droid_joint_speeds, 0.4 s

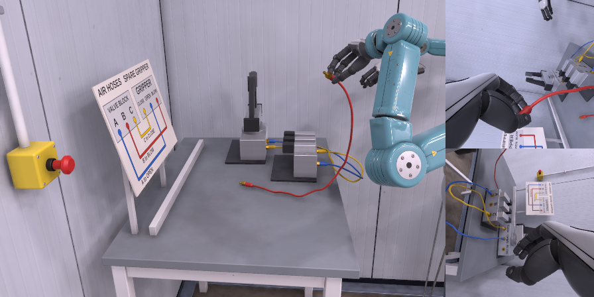R joints 75 96 -58 127 93 -39 -41, 459 -354 1146, 62 -17 -77, 42 90 14, 26, tips 15 26 124, 21 68 126, 4 67 125. L joints 68 49 0 129 79 -97 -15, 431 262 1299, 67 4 -74, -42 85 -33, 10, tips 15 -35 124, 21 -60 125, 4 -60 124. Torso joints 334. Base. Camera 161 1315 1520, 47 -80 -36, -87 -49 -5

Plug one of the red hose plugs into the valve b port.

[0.00, 0.00, 0.00, 0.00, 0.00, 0.00, 0.00, 0.73, 0.000, 0.000, 0.000, 0.000, 0.000, 0.000, 0.000, 0.000, 0.000, 0.01, -0.04, -0.06, 0.01, -0.05, 0.02, 0.06, 1.00, 0.000, 0.000, 0.000, 0.000, 0.000, 0.000, 0.000, 0.000, 0.000, 0.000, -0.001, 0.000, 0.000]
